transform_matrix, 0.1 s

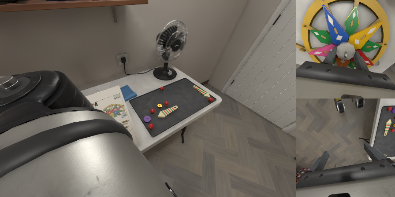R 385 -121 1138, 0 0 -100, 0 100 0, 110. L -69 686 790, 0 0 -100, -100 -8 0, 53. Base. Head 49 46. Camera 94 59 1269, 46 52 -72, 75 -66 0
right matrix: -1.000 0.000 0.000 0.385 0.000 1.000 0.001 -0.121 0.000 0.001 -1.000 1.138; gripper: 0.110
left matrix: 0.081 -0.997 0.002 -0.069 -0.997 -0.081 0.003 0.686 -0.003 -0.002 -1.000 0.790; gripper: 0.053
base: 0.000 0.000 0.000
head: 0.849 0.800

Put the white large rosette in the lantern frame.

right matrix: -1.000 0.000 0.000 0.385 0.000 1.000 0.000 -0.120 0.000 0.000 -1.000 1.138
left matrix: 0.108 -0.994 -0.001 -0.072 -0.994 -0.108 -0.001 0.688 0.001 0.002 -1.000 0.787; gripper: 0.043
head: 0.848 0.800
